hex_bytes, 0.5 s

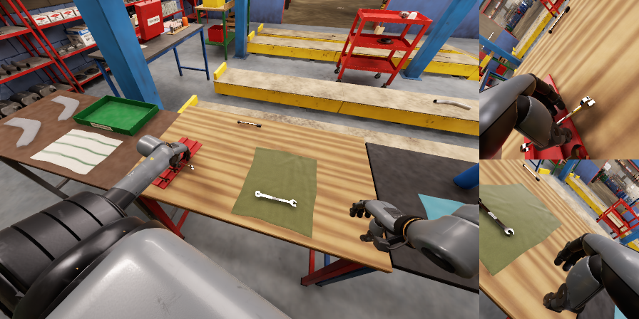R 349 507 184, 0 100 0, 11 0 99, 50, tips 17 13 124, 27 80 125, 6 80 124, -16 80 121. L -266 626 522, -12 99 6, -45 1 -90, 32, tips 17 -22 124, 26 -71 125, 6 -71 125, -13 -40 67. Base. Camera 651, 0 76 65, 100 0 0

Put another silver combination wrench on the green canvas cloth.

8008008008008008007A88008008008008008008008008008008008007F7812809800800800CCA7FD7B07FD7F785A8008008537FB800800800800800800
